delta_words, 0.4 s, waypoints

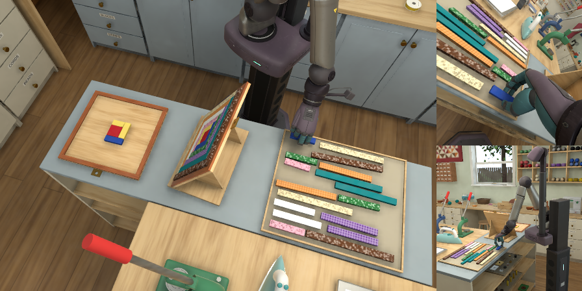R 304 970 529, 0 100 0, -29 0 -96, 17, tips 15 28 124, 24 60 125, 6 60 125, -10 41 58, -21 40 53. Base. Camera 1894, 1 89 45, 100 -1 0

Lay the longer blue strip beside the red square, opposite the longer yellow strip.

R up 31 tipaway 0 close 14t501513497i499494498m500495498r500500499l500500499 B500500500
